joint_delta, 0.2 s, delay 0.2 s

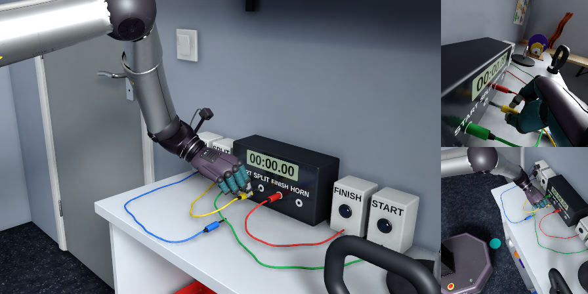R joints 21 78 39 85 58 -78 -12, 658 -94 52, 45 -21 -87, 10 -95 28, 3, tips 16 33 124, 17 57 126, 7 45 64, -10 43 57, -22 41 52. Torso joints 768. Camera 72 -801 469, 56 76 -32, 81 -59 0

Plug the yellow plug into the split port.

R508502505498487511486497t501509497i501491497m500500499r500500500l500500500
